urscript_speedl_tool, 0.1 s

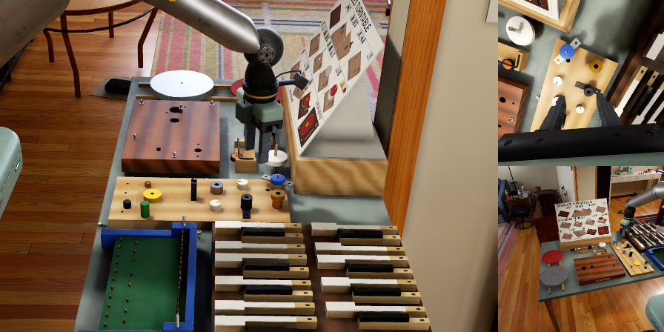R 51 763 1340, -1 100 0, 48 0 -88, 48. Base. Camera 1673, 2 51 86, 100 -5 0

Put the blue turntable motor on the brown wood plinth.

speedl(in_tool([0.193, -0.064, 0.127, -0.07, 0.02, -0.27]), a=5)
rq_move(145)
set_base([0.000, 0.000, 0.00])
